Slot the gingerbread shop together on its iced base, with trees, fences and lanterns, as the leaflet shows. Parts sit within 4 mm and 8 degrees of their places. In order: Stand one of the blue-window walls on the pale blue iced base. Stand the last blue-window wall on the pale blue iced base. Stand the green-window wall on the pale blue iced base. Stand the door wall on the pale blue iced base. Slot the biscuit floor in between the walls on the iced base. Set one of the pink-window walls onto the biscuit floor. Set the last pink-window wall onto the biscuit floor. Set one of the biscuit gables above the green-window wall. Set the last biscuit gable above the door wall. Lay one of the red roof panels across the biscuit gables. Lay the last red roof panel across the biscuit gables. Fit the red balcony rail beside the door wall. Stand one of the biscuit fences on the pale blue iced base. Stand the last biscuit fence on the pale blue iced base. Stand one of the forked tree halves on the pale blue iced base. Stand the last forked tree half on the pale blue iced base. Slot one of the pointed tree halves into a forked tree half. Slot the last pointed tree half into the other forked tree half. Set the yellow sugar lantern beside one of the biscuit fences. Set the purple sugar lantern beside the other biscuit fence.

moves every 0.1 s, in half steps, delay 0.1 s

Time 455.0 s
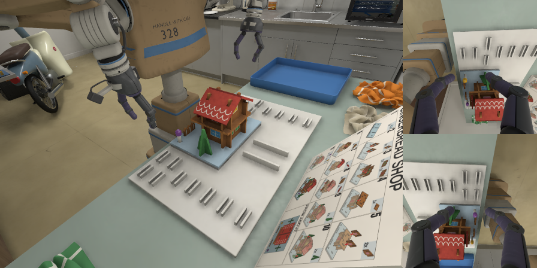C537 R458576369512598514422500562059t500462646i500538646e399505368 L544577479484597479579500439059t500538646i500463646e574490542

hold
hold
hold
hold
hold
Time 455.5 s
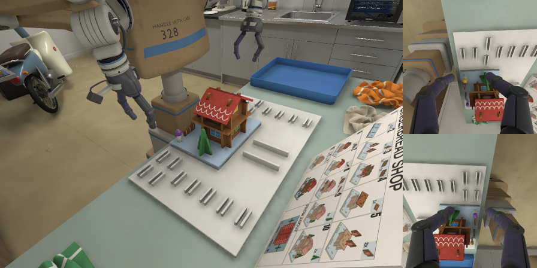C537 R458576369511598514422500562060t500462646i500538646e399505368 L544577479484597479579500439059t500538646i500463646e574490542

hold
hold
hold
hold
hold
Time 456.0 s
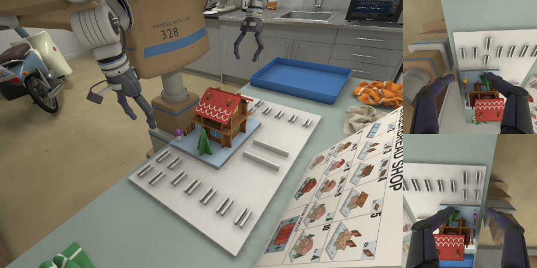C537 R458576369511598514422500562060t500462646i500538646e399505368 L544577479484597479579500439059t500538646i500463646e574490542

done
